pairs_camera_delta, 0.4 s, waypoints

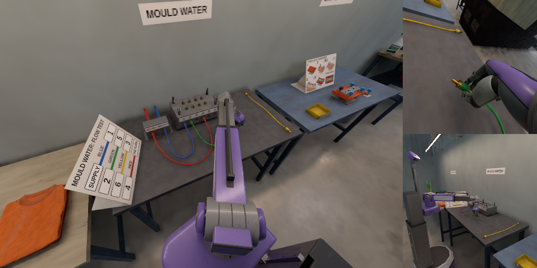R 249 -70 1036, 2 57 82, 90 35 -26, 11, tips 15 33 122, 23 61 123, 6 58 123, -8 29 65, -17 31 56. Base. Camera 808, 0 -67 -75

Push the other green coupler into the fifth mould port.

position x=-67 y=-7 z=+0 rotation rx=+0.8 ry=-17.0 rz=-15.2 grip=-11 thumb thumb_x=+2 thumb_y=+23 thumb_z=-10 index index_x=-2 index_y=-12 index_z=-3 middle middle_x=+0 middle_y=-12 middle_z=-6 ring ring_x=+0 ring_y=+0 ring_z=-1 little little_x=+1 little_y=+0 little_z=+1 | base forward=+0 left=+0 turn_left=+0.0
